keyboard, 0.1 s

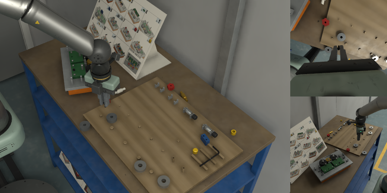R -140 927 903, 1 100 -1, 90 -1 -43, 9. Base. Camera 1040, 0 71 71, 100 0 0

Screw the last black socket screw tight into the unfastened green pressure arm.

> a9 r5 w18 q8 x9
